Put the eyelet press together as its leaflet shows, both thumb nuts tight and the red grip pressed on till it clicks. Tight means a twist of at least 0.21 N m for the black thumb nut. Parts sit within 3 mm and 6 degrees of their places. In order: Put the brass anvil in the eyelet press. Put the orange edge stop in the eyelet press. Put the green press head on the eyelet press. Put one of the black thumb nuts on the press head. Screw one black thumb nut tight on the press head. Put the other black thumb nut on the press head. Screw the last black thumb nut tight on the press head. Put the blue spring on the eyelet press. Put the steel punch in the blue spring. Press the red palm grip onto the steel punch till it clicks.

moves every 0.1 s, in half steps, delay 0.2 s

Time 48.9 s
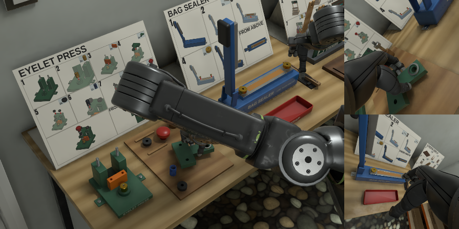C543 R584666476500600500495500600081t513490603i518589604m503589605r489590602l476588586e661610449 L520725454500600500531500405025t513480605i521442606m505442605r492465548l482465543e488627398

L502470498
L502476498
L502484498
L502490498
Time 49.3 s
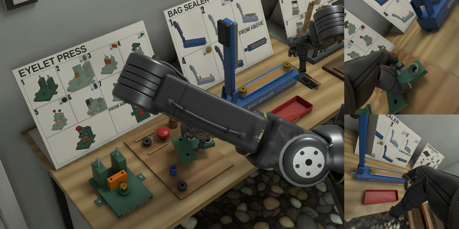C543 R584666476500600500495500600081t513490603i518589604m503589605r489590602l476588586e661610449 L520720454500600500531500405025t513480605i521442606m505442605r491464547l482465543e489621397

hold
hold
hold
L497486496500506502500
L493474493500512502500
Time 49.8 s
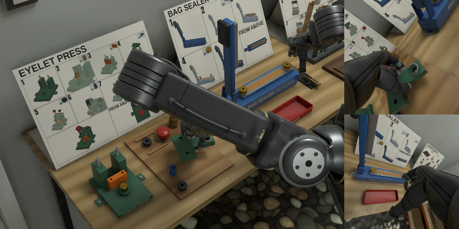C543 R584666476500600500495500600081t513490603i518589604m503589605r489590602l476588586e661610449 L520718454500600500531500405025t513480605i521442606m505442605r491464547l482465543e489619396

L484460489498520502500
L477450484499526504500
L472444481499530504500
L470446481499532504500
